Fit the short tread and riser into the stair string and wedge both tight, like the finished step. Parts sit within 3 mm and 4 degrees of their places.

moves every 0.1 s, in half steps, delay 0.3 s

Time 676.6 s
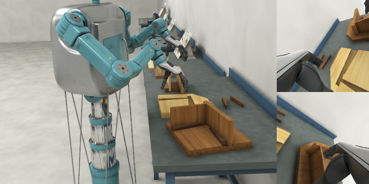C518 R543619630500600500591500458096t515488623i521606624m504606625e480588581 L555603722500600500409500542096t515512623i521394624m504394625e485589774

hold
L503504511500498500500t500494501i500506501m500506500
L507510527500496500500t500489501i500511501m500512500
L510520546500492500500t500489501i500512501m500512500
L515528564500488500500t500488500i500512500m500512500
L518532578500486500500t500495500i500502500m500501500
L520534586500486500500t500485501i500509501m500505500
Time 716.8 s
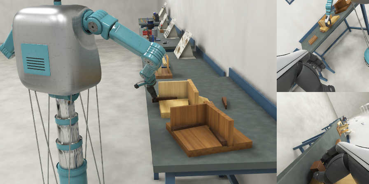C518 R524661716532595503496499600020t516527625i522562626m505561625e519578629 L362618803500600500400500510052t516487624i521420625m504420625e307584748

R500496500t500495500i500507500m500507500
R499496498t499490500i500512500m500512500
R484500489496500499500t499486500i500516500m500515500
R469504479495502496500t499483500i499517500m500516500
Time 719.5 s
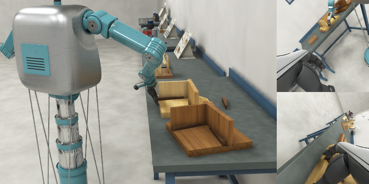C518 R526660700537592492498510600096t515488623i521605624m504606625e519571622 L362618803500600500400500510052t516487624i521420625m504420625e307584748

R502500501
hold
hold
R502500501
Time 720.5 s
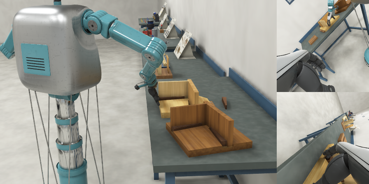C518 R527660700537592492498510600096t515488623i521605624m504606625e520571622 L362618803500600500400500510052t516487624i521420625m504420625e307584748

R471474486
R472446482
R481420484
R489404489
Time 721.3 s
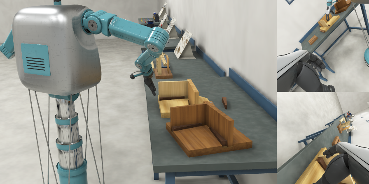C518 R521641696538592492498509600096t515488623i521605624m504606625e522559617 L362618803500600500400500510052t516487624i521420625m504420625e307584748

R502454501
R502476501
hold
hold
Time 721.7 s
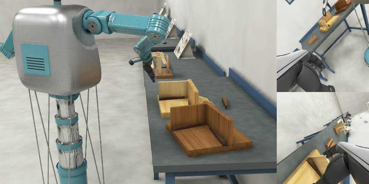C518 R521623696537592492498509600096t515488623i521605624m504606625e523543613 L362618803500600500400500510052t516487624i521420625m504420625e307584748

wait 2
B501500500
B506499497
B516499493
B527498488
B538497483
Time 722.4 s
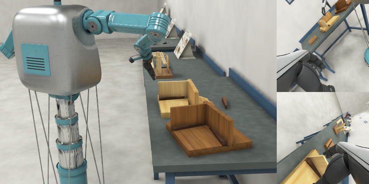C518 R521622696537592492498510600096t515488623i521605624m504606625e523542613 L362618803500600500400500510052t516487624i521420625m504420625e307584749

B547496478
B554495475
B559494473
B562494471
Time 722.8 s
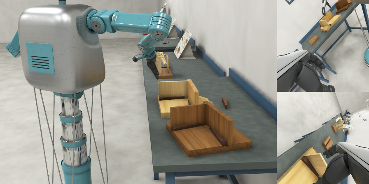C518 R528622700537592491502509600096t515488623i521605624m504606625e528542618 L373618814500600500401500513052t516487624i521420625m504420625e316584761

B563493470
B563493471
B561494472
B557495474
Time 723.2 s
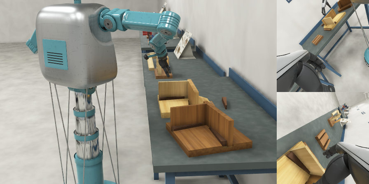C518 R546622710536592487510509599096t515488623i521605624m504606625e539542628 L401618836500600500402500521052t516487624i521420625m504420625e339584788

B550495476
B542496480
B533497484
B523498489
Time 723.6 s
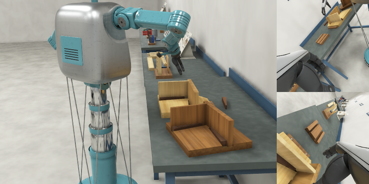C518 R566622720535592484519510598096t515488623i521605624m504606625e551542638 L433618858500600500405500530052t516487624i521420625m504420625e367584815

B512499495
hold
hold
hold
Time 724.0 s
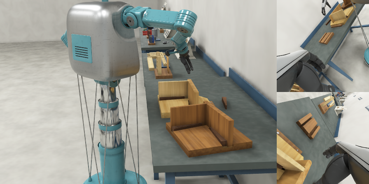C518 R578622724534592482524510597096t515488623i521605624m504606625e558542643 L452618868499600500406500535052t516487624i521420625m504420625e383584829

hold
hold
R510506501500508500500t500510501i500495501m500494500
R519510499502516501500t500515501i500489501m500488500
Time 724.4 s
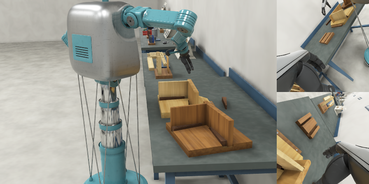C518 R577622723534592482524509597096t515488623i521605624m504606625e559542643 L452618868500600500406500535052t516487624i521420625m504420625e384584830

R532516498504526499500t500515501i500488501m500487500
R542522499504532499500t500507500i500489500m500487500
R546526500502536499500t500505500i500496500m500494500
R546526498502536499500i500496500m500495500
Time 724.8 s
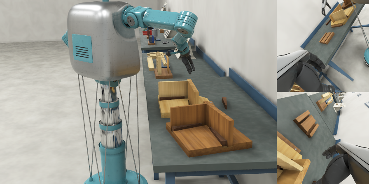C518 R580623723533593481530509595090t515496624i521600626m504601625e559544644 L452618868500600500406500535052t516487624i521420625m504420625e384584830

R546526498504536499500t500504500i500499500m500499500
R546524498504536499500t500508500i500496500m500498500
R544524500504538499500t500501500i500501500m499500500
R542524499504538499500i500498500m500499500
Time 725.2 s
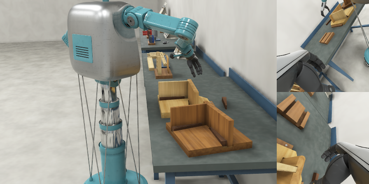C518 R589628723527593476553507585070t515505624i521590626m505589625e560553647 L452618868500600500406500535052t516487624i521420625m504420625e384584830

R544524498504536499500
R547524496505536497500
R547524496505536497500
R545524496502536499500
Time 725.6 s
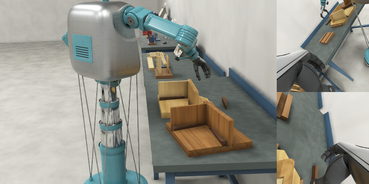C518 R599634723519594472576504564066t515508624i521588626m504588625e561564653 L452618868500600500406500535052t516487624i521420625m504420625e384584830

R545524496502536499500
R544524498504536499500
R546526498504536499500
R548528499504536499500
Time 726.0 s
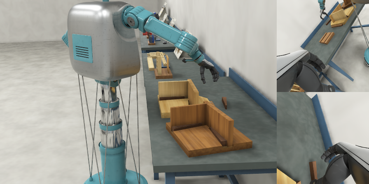C518 R608639722513595470590502544066t515507624i521587626m504588625e561570657 L452618868500600500406500535052t516487624i521420625m504420625e384584830

R547526496502538499500
R545524496503536497500
R543524495505536497500
R541522495504532499500
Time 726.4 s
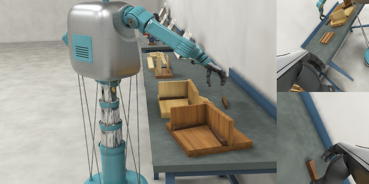C518 R617645721504596471598501518066t515507624i521587626m504588625e561578667 L452618868500600500406500535052t516487624i521420625m504420625e384584830

R532518496502526499500
R521512500502518499500
R510506501
hold
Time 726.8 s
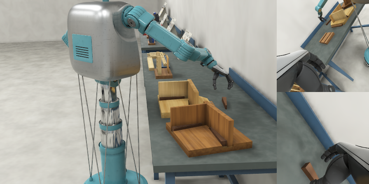C518 R627650721497596473600501492066t515507624i521587626m504588625e562583678 L452618868500600500406500535052t516487624i521420625m504420625e384584830

hold
hold
hold
R499518496t500503500i500498500m500497500
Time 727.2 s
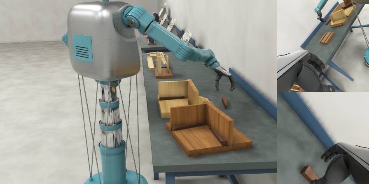C518 R629652721496597475599500484066t515507624i521587626m504588625e562584682 L452618868500600500406500535052t516487624i521420625m504420625e384584830

R498538491498502499500t500509500i500492500m500492500
R496552491t500512500i500489500m500488500
R498554491t500512500i500489500m500488500e493512517
R499548496t500510500i500488500m500488500e495508517
R500534500t500509500i500487500m500488500e495508519
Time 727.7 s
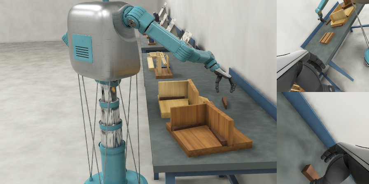C518 R629657719495596474599500483056t515512624i521583626m504583625e560586684 L452618868500600500406500535052t516487624i521420625m504420625e384584830

R499518502t500509500i500487500m500488500
Rt500510500i500488500m500488500
Rt500510500i500493500m500495500
R500500500t500500499i500497499m499500500
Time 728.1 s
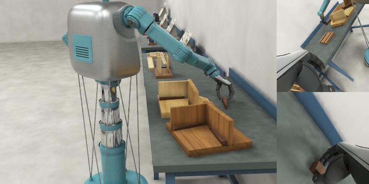C518 R629666719495596474599500483029t515524624i521568626m505568625e560588688 L452618868500600500406500535052t516487624i521420625m504420625e384584830

Rt500506498i500494498m500499499
R500502500t501512496i500491496m500496498
Rt501517495i500489496m500495498
hold
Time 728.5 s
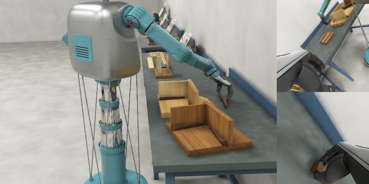C518 R629666719496596474599500483021t515526625i521563626m504563626e560588688 L452618868500600500406500535052t516487624i521420625m504420625e384584830

R500494500t502517495i499488496m500495498
R499476502
R500454500
R499428498
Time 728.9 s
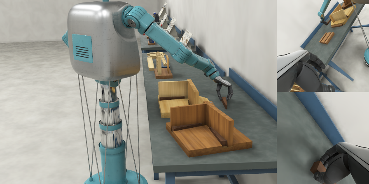C518 R629666719496596474599500483019t515528624i522562625m504562625e560588688 L452618868500600500406500535052t516487624i521420625m504420625e384584830

R497410497
R500396500500498500500
R502390501
R504388499499498502500e521454470
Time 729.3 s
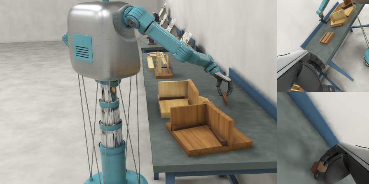C518 R629654719496597474599500483019t515528624i521562625m504562625e562584680 L452618868500600500406500535052t516487624i521420625m504420625e384584830

R502392499499496502500e520452472
R494402492499488502500
R486416484501478502500
R480444476501470502500
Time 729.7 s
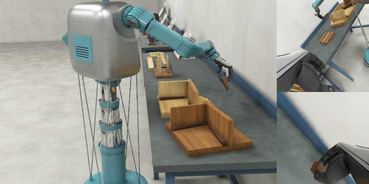C518 R629631719497597474599500485019t515528624i521562625m504562625e566575673 L452618868500600500406500535052t516487624i521420625m504420625e384584830

R476470473500466500500
R475486472500462500500
R474492474501462502500
R472496474501462502500
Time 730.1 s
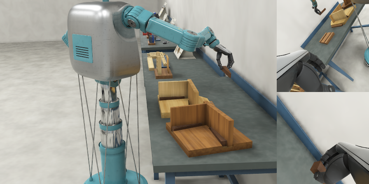C518 R626616715501597474600500503019t515528624i521562625m504562625e565565660 L452618868500600500406500535052t516487624i521420625m504420625e384584830

R473500472501462502500
R475502470501462502500
R475500470501462502500
R473498472501462502500
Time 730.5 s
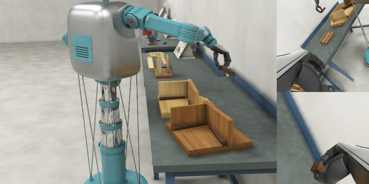C518 R621615710507597476596500527019t515528624i521562625m504562625e562555650 L452618868500600500406500535052t516487624i521420625m504420625e384584830

R473500472502464501500
R473500472502464501500
R473500472501462502500
R473500470501462502500
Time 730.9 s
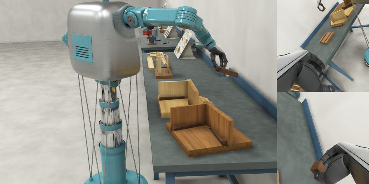C518 R615615703513597479583501556019t515528624i521562625m504562625e557531642 L452618868500600500406500535052t516487624i521420625m504420625e384584830

R473500470501462502500
R473500470502462501500
R473500470502462501500
R473500470499462502500
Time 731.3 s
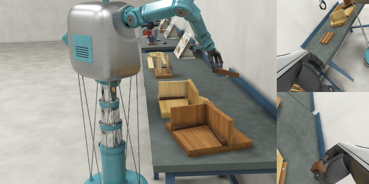C518 R610615698517597484566501575019t515528624i521562625m504562625e554521642 L452618868500600500406500535052t516487624i521420625m504420625e384584830

R473502470499462502500
R473502472501462502500
R475500470502462501500
R475500470500462500500
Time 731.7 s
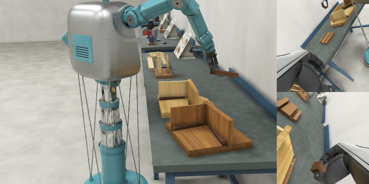C518 R604615690520597490539501592019t515528624i521561625m504562625e552511643 L452618868500600500406500535052t516487624i521420625m504420625e384584830

R475500470499462502500
R475500470499462502500
R475502472499464502500
R475500472499464502500
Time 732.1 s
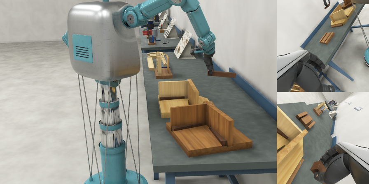C518 R598615684522598497511500599019t515528624i521561625m504562625e552509645 L452618868500600500406500535052t516487624i521420625m504420625e384584830

R475500472498462501500
R475500472498462501500
R475500470499462502500
R475500470499462502500t502516496m501494498
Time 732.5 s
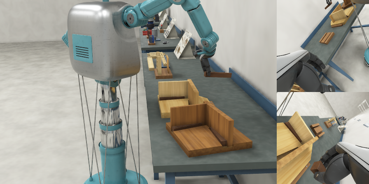C518 R593615679521598503487500599019t515528624i521561625m504562625e552508646 L452618868500600500406500535052t516487624i521420625m504420625e384584830

R477502471499462502500
R477502471499464502500
R475500470500464500500
R475498470498462499500
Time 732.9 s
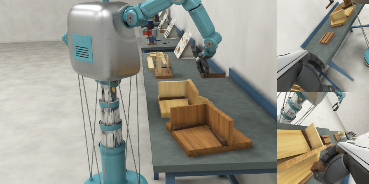C518 R587615672518598508456501590019t515528624i521561625m504562625e553509646 L452618868500600500406500535052t516487624i521420625m504420625e384584830

R475500470498462501500
R477500471498462501500
R477500471499462502500
R477498471499462502500
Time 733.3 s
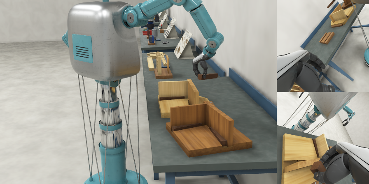C518 R582615666516598512436501576019t515528624i521561625m505561625e553510646 L452618868500600500406500535052t516487624i521420625m504420625e384584830

R475500470499462502500
R475500470498462499500
R475502472498462499500
R476506473498464501500
